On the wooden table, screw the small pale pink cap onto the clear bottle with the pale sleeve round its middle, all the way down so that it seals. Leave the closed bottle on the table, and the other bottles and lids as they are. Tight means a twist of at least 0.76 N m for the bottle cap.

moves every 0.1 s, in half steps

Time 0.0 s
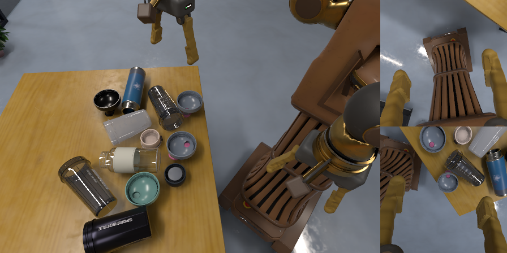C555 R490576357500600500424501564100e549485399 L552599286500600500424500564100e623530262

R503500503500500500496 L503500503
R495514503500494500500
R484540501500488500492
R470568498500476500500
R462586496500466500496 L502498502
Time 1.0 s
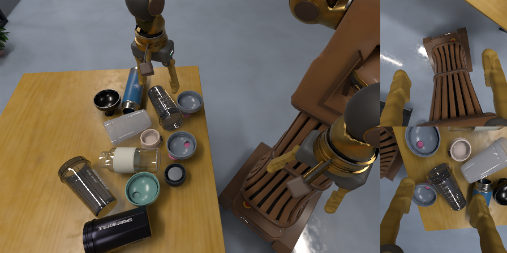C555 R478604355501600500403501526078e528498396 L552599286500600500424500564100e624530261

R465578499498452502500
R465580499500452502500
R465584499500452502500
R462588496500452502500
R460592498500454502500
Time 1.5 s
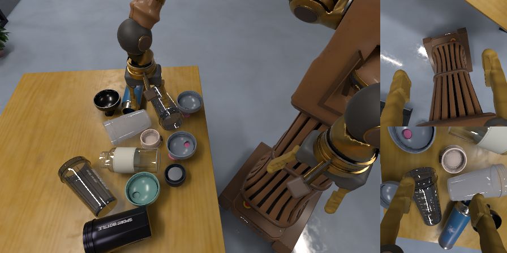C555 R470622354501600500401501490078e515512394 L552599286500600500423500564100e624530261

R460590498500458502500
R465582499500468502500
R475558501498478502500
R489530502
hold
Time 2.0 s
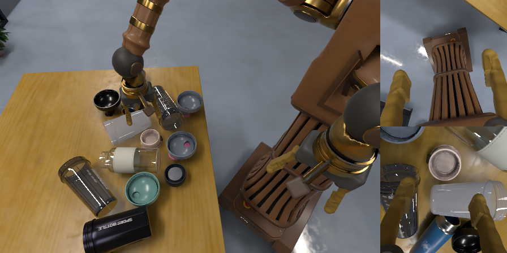C555 R463636354501600500404501471078e507526392 L552599286500600500423500564100e624530261

R502498502
hold
hold
hold
hold
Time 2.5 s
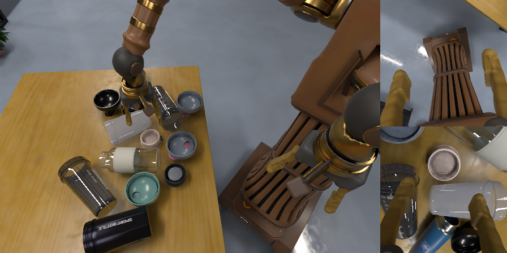C555 R463636353500600499404500471078e507527392 L552599286500600500423500564100e624530261

R505496505
R505494505
hold
hold
hold
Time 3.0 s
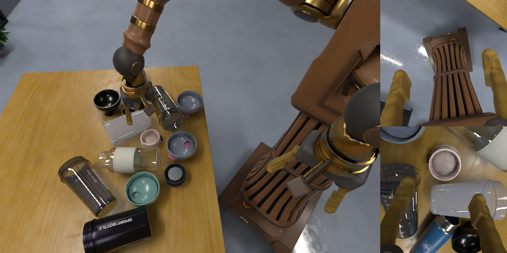C555 R464636354500600499404500471078e507526392 L552599286500600500424500564100e624530261

R506520491
R508544479
R509576475
R508594479
R506594491
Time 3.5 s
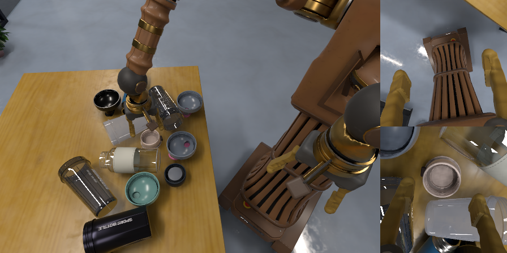C555 R465649349501600500404501471078e505534386 L552599286500600500424500564100e624530261

R506582499500500502500
R503562503
R503544503500500502460 L503500505
R503524503500500502460 L494504517503494507500
R503504503500500502460 L485508532507488516500
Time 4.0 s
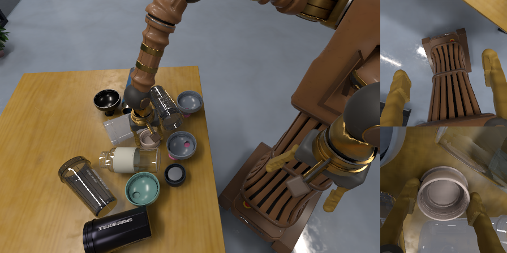C555 R465660349500600500404500471065e502544381 L552600288498600501422498563100e624530261

R503474503500500502490 L476512544513480525500
R503444503500500500490 L471514549518476530500
R503408503497500495490 L471514549522474533500
R505390503494500489500 L473514550522474533500
R510392502490500478500 L476512546524474534500
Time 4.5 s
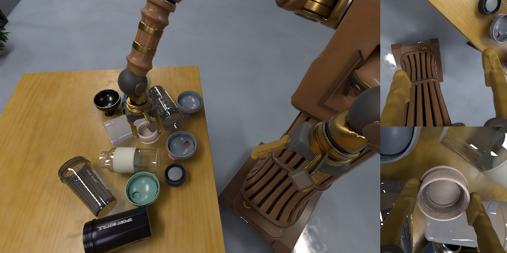C555 R465646349503600497404503471064e504535386 L545603297475596512416473547100e625532259

R518406500487500467500 L476512546526474532500
R525422497482500459500 L477510542528474532500
R530432494479500457500 L477508540528474532500
R536442495479500455500 L479508541530476531500
R540448494479500455500 L480508539530476531500
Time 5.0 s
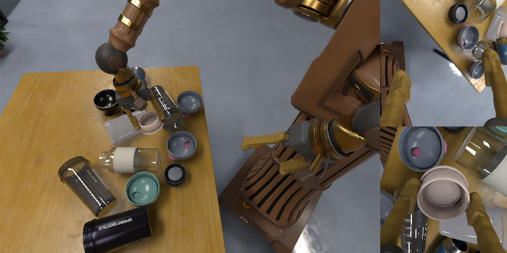C555 R470631347532593485409527469064e503535399 L540606306451584523419446522100e628536255

R542454493479500455500 L481508539533478529500
R543458491479500455500 L483508541535480528500
R545462491479500455500 L483508541535480528500
R547464492479500455500 L483508539535480528500
R549466490479500457500 L481508539537482528500
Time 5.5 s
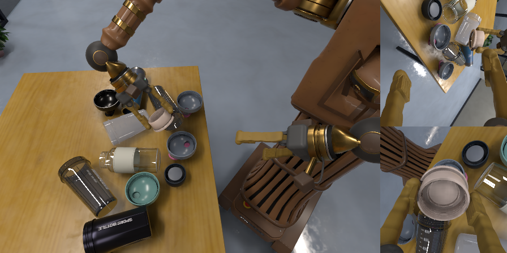C555 R479623344561574471422550463064e502543402 L535607313430564532431428494100e630549251

R549468490479500457500 L481510539537484528500
R549470490480500457500 L480508539539486527500e518654502
R549472490480500457500 L480508539539486527500e519652514
R552472488481500455500 L478508538539488527500e518646528
R553470489479500455500 L475506540539490527500e518638541
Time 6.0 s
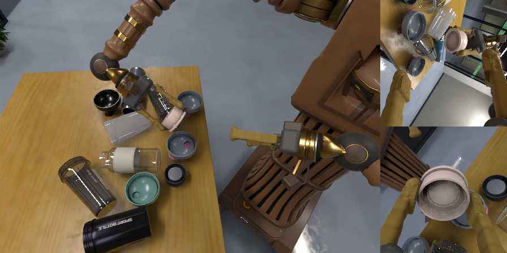C555 R489618341581546463441566454064e500551401 L529609321417539539448422465100e634582252

R555470489479500455500 L471506539541492527500e515630554
R556470487479500457500 L467504538541492527500
R558468486480500457500 L462502537542494525500
R561468484480502459500 L456498534540494525500
R558468486483502464500 L455496529534496522500
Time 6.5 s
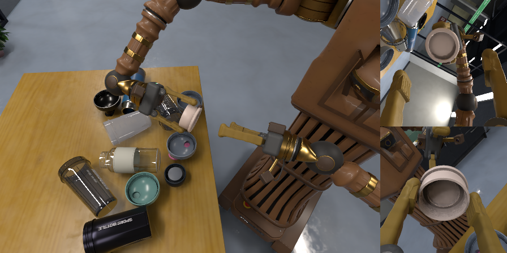C555 R501612337590512458464573443064e500557401 L521609327410510542464429440100e636608266

R552472488488500471500 L462498527527498518500
R536478493492500482500 L476498517518500512500
L490498510
hold
hold
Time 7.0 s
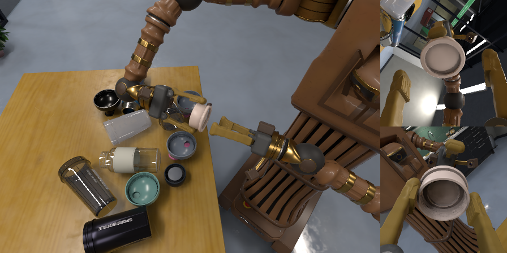C555 R506609335591500458472574439064e500559402 L516609330410500543469433433100e635616275

hold
hold
hold
L503498507
L504498509
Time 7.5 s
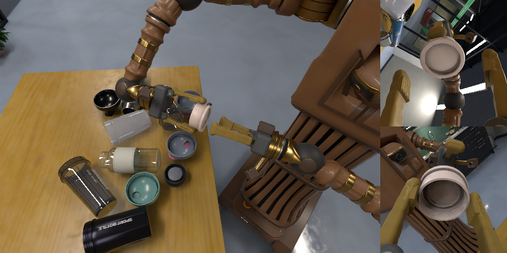C555 R506609335591500458471574439064e500559402 L516609330410500543469433433100e635616275

hold
hold
hold
L487498512
L470498518
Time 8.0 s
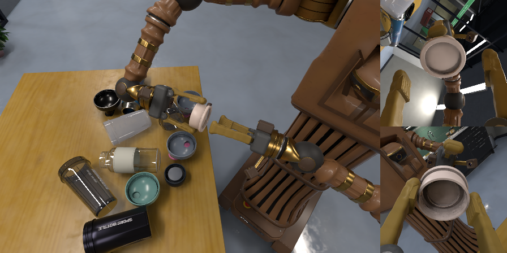C555 R506609335591500458471574439064e500559402 L515609331410500543469433433100e634616276

L458498526
L456498525
L462498523
L470498518
L483498515
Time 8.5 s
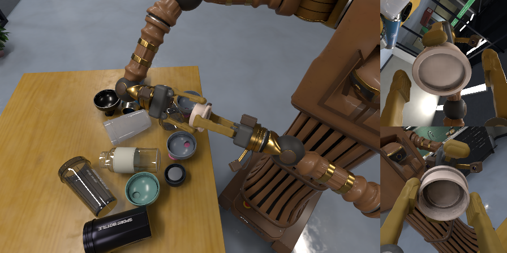C555 R506609335591500458471574439064e500559402 L506608335410499543469433433100e626614281

L494498509
hold
L503500503500500500460
L503500505500500500460
L503500505500500500460
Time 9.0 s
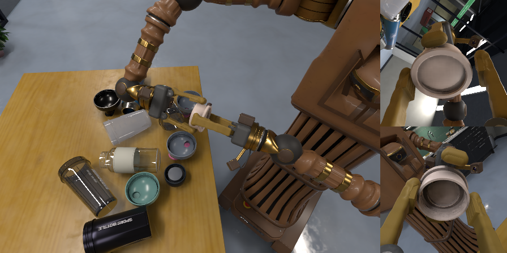C555 R506608335590500457471574439064e500559402 L506609336410500543468433433076e625613282

L503498505500500500460
L503496503500500500490
L502496502500500500490
R505500505502500500521 L503498503500500500490
hold
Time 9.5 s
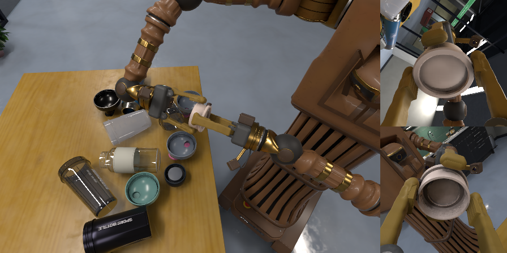C555 R506609335591500458472574439075e500559402 L506608335410500543469433433074e625613282

hold
R503496503500500500500
R499496506500500500515 L505500503
R478496516 L519500496503500497500
R455498527502500500500 L535500487508498493500
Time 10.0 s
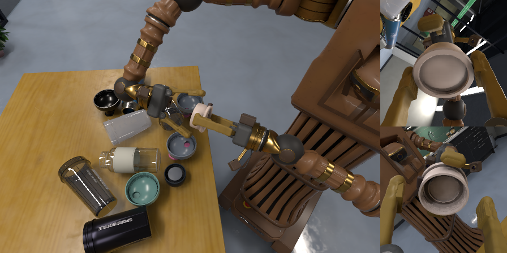C555 R504609336591500458472574439100e500559402 L507608335409500542468434432074e626614281

R443500529515502505500 L545498483519498488500
R446502523529504508500 L543496482528498482500
R454506515540506513500 L532490484536496477500
R459510510546506514500 L524486485538496475500
R463514502546508514500 L515480487538494475500
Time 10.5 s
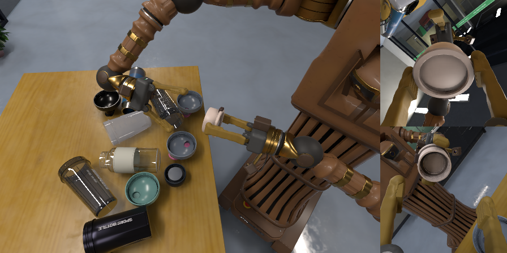C555 R492611340589516457465584459100e500559399 L514607330409504540462456418074e632616277

R467514501546510514500 L509478486538494475500
R472514498546512514500 L504478489538494475500
R474514497546514514500 L502478490538494475500e490492498
R476516497546516514500 L500478492538492477500e487496503
R477516495544516515500 L499478494538492477500e486498507
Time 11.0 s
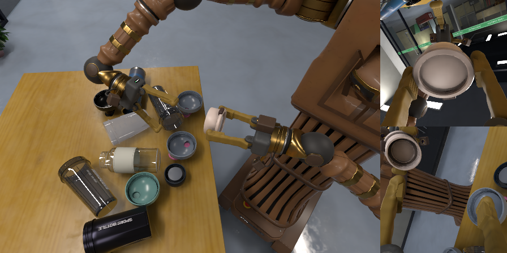C555 R485615338582539459454589493100e500555395 L514602327408510537462488408074e633617279

R477514495544518515500 L497480493539490478500e484494507
R478514495542520515500 L497480495540490476500e483494511
R478514495541522517500 L495480493539490478500e481494512
R480514496539524517500 L497480495538490477500e481496514
R478514495539524517500 L497480495538490477500e480496516
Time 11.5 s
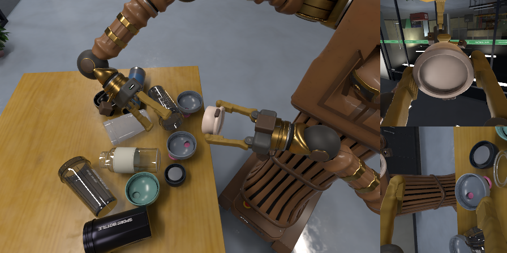C555 R479619336571560462446580527100e500548392 L513598324407515534469522407074e631619283

R478514495539526517500 L497480495538488477500
R478514495537528518500 L495480495539488478500
R478514495537528518500 L495480495539488480500
R478512497535530518500 L495482493539486480500e476486507
R477512495535530520500 L495480493539486480500e477480495
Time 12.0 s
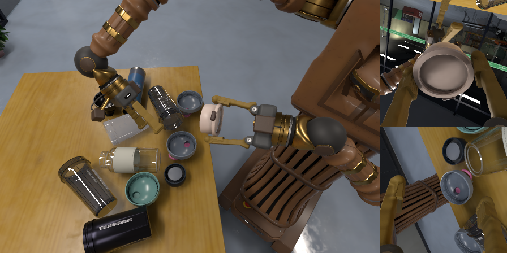C555 R473623334555577468447562558100e502542388 L511594322407521531484552416074e627620290

R477514495533532519500 L493480492537486479500e476470479
R477514495530532521500 L495480495539486480500e476464470
R477514495528534520500 L495480495539486480500e476462468
R474514497528534522500 L495480493539486480500e477464473
R475514495528534522500 L495478493537484479500e477462473
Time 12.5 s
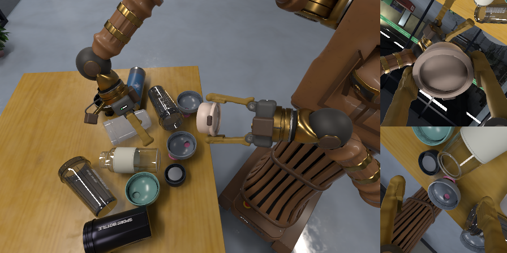C555 R467626333536590476456539581100e505535382 L509590320408526528502576435074e623615286

R475514495526536522500 L495478493539484480500e478458469
R473514494524536521500 L495476493539484482500e478458471
R473514494522538523500 L494476491539484482500e479460473
R471516494521538525500 L494476491539482482500e479456473
R469516493519538527500 L492474490537482481500e478458479
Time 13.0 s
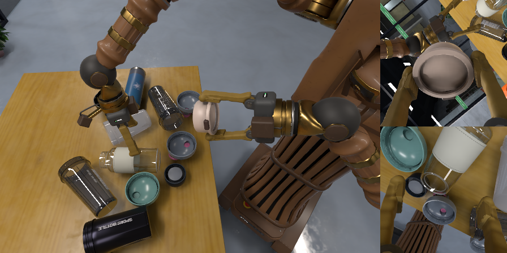C555 R460630330515598486477518596100e508532373 L507585317408531525520590461074e619608282

R465516491517536526500 L492472488537482481500e479460483
R465518491515536526500 L492470490536482483500e479460483
R467518491511532523500 L492472490532484486500e482456478
R471516492508526518500 L494476491525486489500e487458477
R482508496506516511500 L497484495e492468480
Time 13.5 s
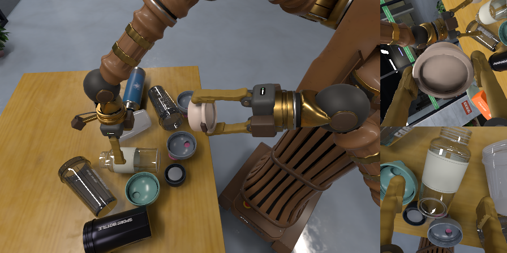C555 R452635328497600494498506600100e512534362 L505580314409536522533593486074e615600279

L500492500507496497500
hold
L503498503
hold
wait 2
R502524502
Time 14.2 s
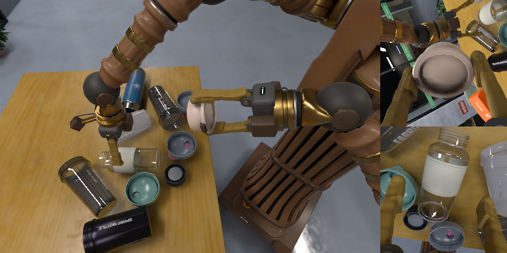C555 R451635327495600495500505600100e512535361 L505579314409536521534593488074e614598278

R498554500
R496588499
R496602499
R500596502
R502580502
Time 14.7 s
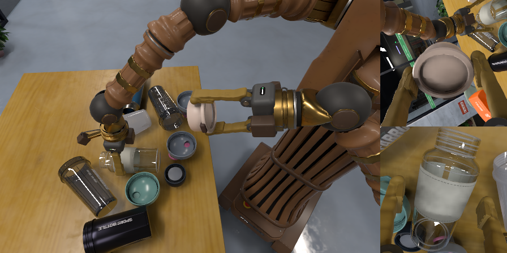C555 R449652326496600495500505600100e510551358 L505579314409536521534593488074e614598278

R503558503
R505542503
R507522504
hold
R509498506
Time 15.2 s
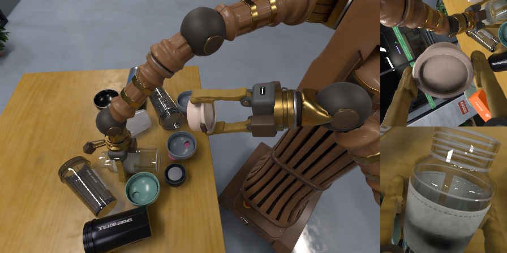C555 R449661326495600495500505600100e509561358 L505579314409536521534593488074e614598278

R509496506500500502460
R509496506500500500460
R507494506500500500460
R507494506500500500490
R509490506500500502490
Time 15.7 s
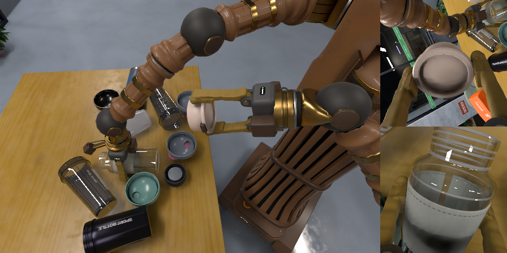C555 R449662326495600495500505600091e509561358 L505579314409536521534593488074e614598278

R509466508500500502490
R507436506
R505406505498498500500
R507394506496492499500
R507404506494480501500
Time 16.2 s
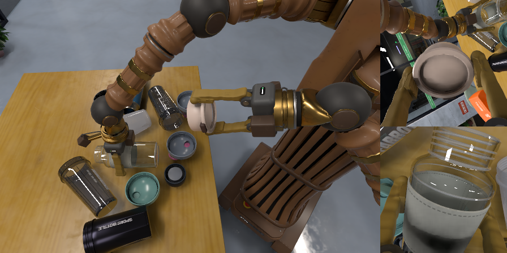C555 R449649326495600494498506600091e510548359 L505579314409536521534593488074e614598278

R505424505489466504500
R505444503487458505500
R503454503485456505500
R506458501482454506500
R506462501484458507500
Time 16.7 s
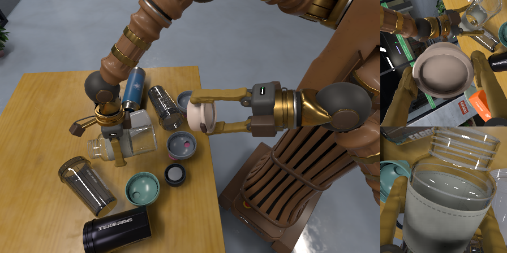C555 R449636325495598482469515594091e508536368 L505579314409536521534593488074e614598278

R505474503489470506500
R505484503
hold
hold
hold
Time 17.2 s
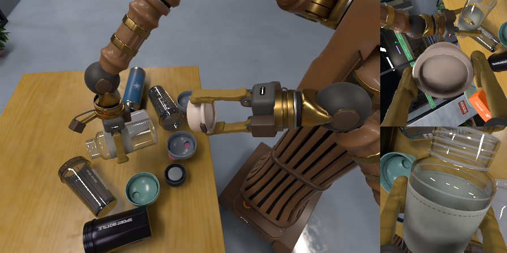C555 R450633325495597477457519588091e507534373 L505579314409536521534593488074e614598278

R505486503495486503500
R506476501488470508500
R506468501483460511500
R507466504483456513500
R508466502483456515500
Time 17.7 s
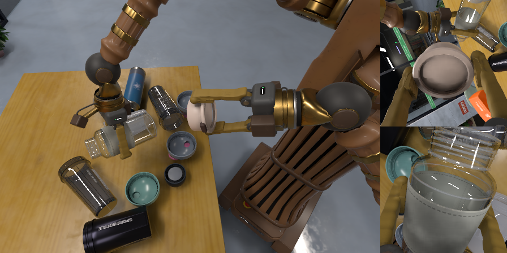C555 R450629325496594467436523574091e506532380 L505579314409536521534593488074e614598278

R508468502484458517500
R508468502484458517500
R510468502484458519500
R510468500484458519500
R512470501481460521500
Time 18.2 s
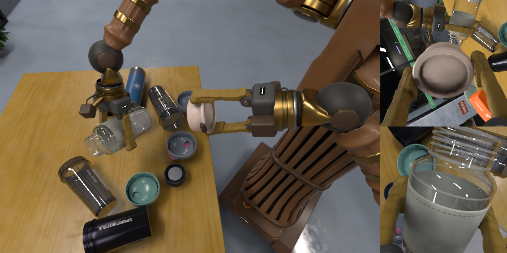C555 R451623324496589454414520547091e505531392 L505579314409536521534593488074e614598278

R510470500483460521500
R512470502483460523500
R512468501483462523500
R514470501482462525500
R514470503482464525500
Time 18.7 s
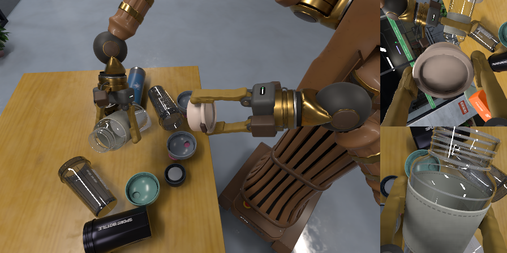C555 R453618323497581442402509517091e504533404 L505579314409536521534593488074e614598278

R514470501482464527500
R514470501484464527500
R516470501484464529500
R516470501484466529500
R518470502481466531500 L503498505500500498500
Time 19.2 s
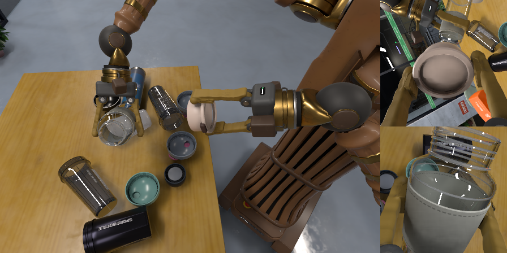C555 R456612322498573431401488491091e505538414 L505579314409536521534593488074e614598278

R518470502481468533500 L498498510509496498500e495486495
R520470502483468533500 L493498513517494495500e493484496
R520470502483470533500 L490500516526490493500e489488504
R522470503483470533500 L488502518532488493500e488490508
R522472503482472535500 L486502517537484491500e488488508
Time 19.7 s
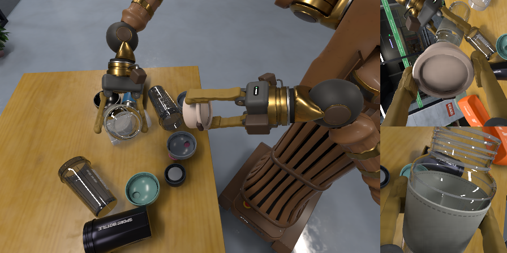C555 R459607321499562422412462472091e506545424 L503580316409536521538592506074e613597278

R524472501482472535500 L485502515539484490500e489484504
R524470501482474537500 L487504512541484490500e489484502
R527470500482474537500 L488506510541484490500e492484498
R529468500482476537500 L488506510541484490500e492486500
R529466500481476539500 L486504509539484490500e490494510
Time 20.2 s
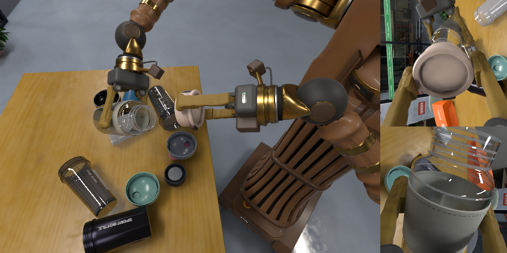C555 R464602320499550414433436463091e508552430 L499581318409536521542583538074e611594279

R531464500481478539500 L486506509539484490500e488502520
R531464500482480537500 L486506507539484490500e488508526
R531464500485484532500 L486506507539484492500e490502520
R527468500488486526500 L486506509539484492500e489492512
R520478502492492517500 L484506507532486493500
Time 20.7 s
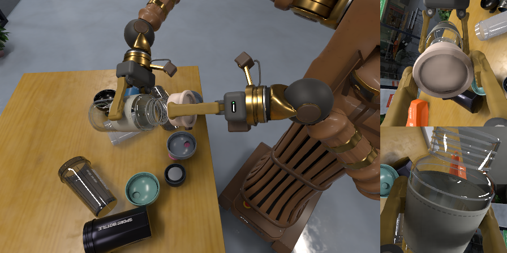C555 R469595319500540408456418464091e510556436 L495582319409536521541565565074e609596284

R514486503496496509500 L486506507526490493500
L492504507515494497500
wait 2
L503498505
L503498505
hold
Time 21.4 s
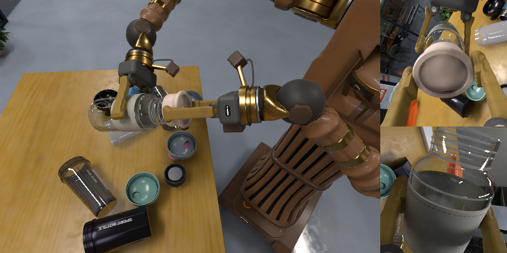C555 R470595319500538408458416465091e510557436 L493583319409536521539558572074e608596286

Le498486489
Le496474479
Le499464467
L499502504500502498500
L491506506
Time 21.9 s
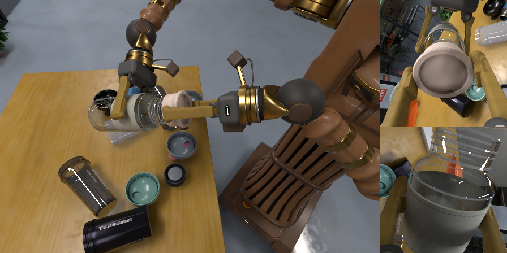C555 R470595319500538408458416465091e510557436 L493583319409536521539558572074e608592283

L481510510
L477512513
L475512513e481476514
L475512511e479470512
L481510510e484472507
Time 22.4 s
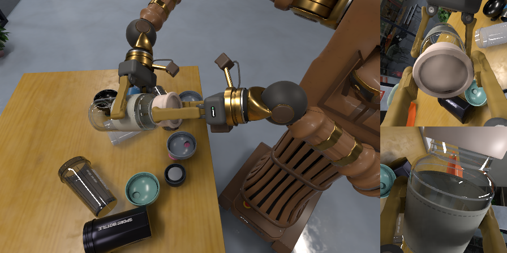C555 R470595319500538408458416465091e510557436 L487586321410537522540557572074e605589285

Le489480506
hold
hold
hold
R509492488502498500500 L502502490487506501500
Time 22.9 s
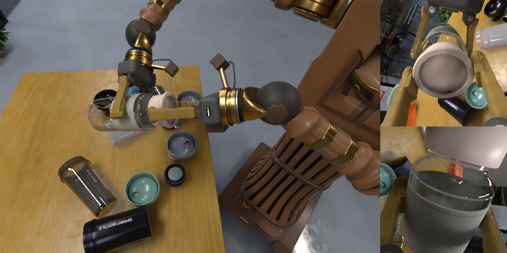C555 R469595319500538408458416465091e510557436 L486586321409536522540557572074e604588285

R510492471504498499500 L504502472475510503500
R513490448506498499500 L505500450464516507500
R514490433508496500500 L505500438458518507500
R515490432508496500500 L505498438455518509500
R513490439508496500500 L505500446451520510500
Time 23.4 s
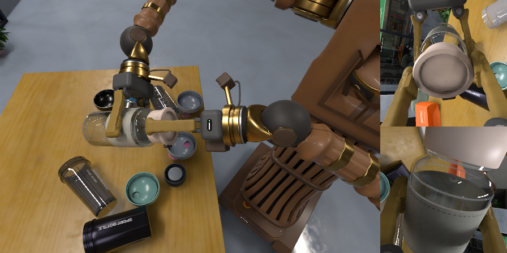C555 R470595307502542409458418461091e506552427 L486585309410537522543576549074e607582277

R513492460511494498500 L505500466429530516500
R512494482513494497500 L505502487406540521500
R513494497517492497500 L506502501388546525500
R512496502517494495500 L507502508382548528500
R511496504519492496500 L507504508380550528500
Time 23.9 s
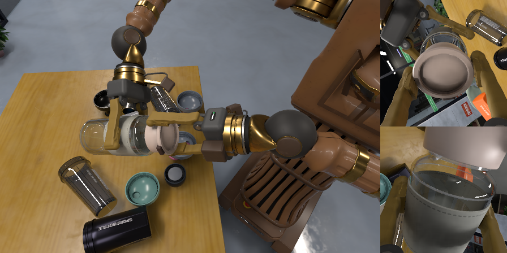C555 R470595303506551414458423451091e504546419 L486585305410537522531591474074e609572270

R511496504519494496500 L506504509380550528500
R511496504517492495500 L506504511380552528500
R511496504517492495500 L510506512379552530500
R511496504517492495500 L510506512381552530500
R511498504519492496500 L512508513382552528500
